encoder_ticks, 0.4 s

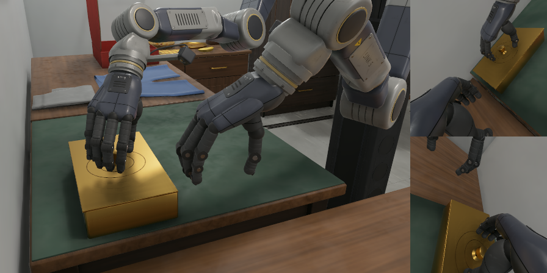R joints -28 57 20 38 11 -60 -50, 651 99 69, 12 2 -99, 52 85 8, 67, tips 15 4 124, 21 87 126, 4 86 125, -13 87 122, -28 89 109. L joints 16 35 4 85 23 -91 -38, 563 281 113, 0 0 -100, -91 41 0, 59, tips 15 -10 124, 21 -84 125, 4 -84 125, -13 -85 122, -28 -87 109. Torso joints 572. Base. Camera 804 659 359, -45 -80 -41, -88 48 1
1726,2696,2270,2477,2169,1368,1476,67,15,4,124,21,87,126,4,86,125,-13,87,122,-28,89,109,2234,2443,2089,3017,2308,1008,1621,59,15,-10,124,21,-84,125,4,-84,125,-13,-85,122,-28,-87,109,572,0,0,2048

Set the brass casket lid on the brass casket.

1725,2701,2267,2504,2165,1339,1489,64,15,8,125,21,86,125,4,87,125,-13,87,122,-28,89,109,2234,2443,2089,3018,2308,1008,1621,61,15,-10,124,21,-84,125,4,-84,125,-13,-85,122,-28,-88,109,572,0,0,2048
